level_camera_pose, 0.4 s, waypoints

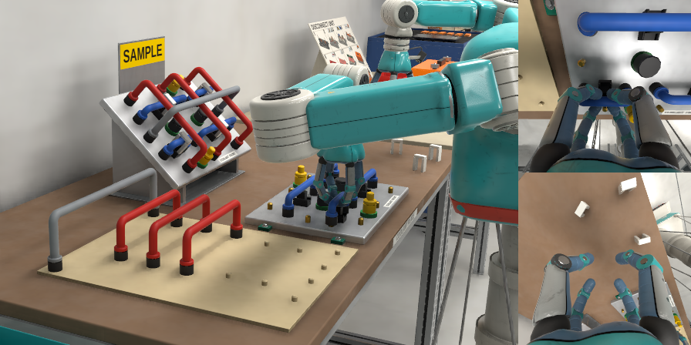R 332 332 1819, 0 100 0, -19 0 -98, 45, tips 0 -29 123, 29 0 123, 0 30 123, -30 0 123. L 158 425 1328, 0 100 0, -37 0 93, 15, tips 0 14 121, 14 0 121, 0 -15 121, -15 0 121. Base. Camera 477, 1 27 96, 100 -3 0
R583583705500600500481500402045t500500500i500500500m500500500r500500500 L540606582500600500463500593015t500500500i500500500m500500500r500500500 B500500500

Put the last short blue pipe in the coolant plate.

Rt500501500i499500500r501500500 L540607582500600500463500593000t500477483i470502477m499531478r533502474
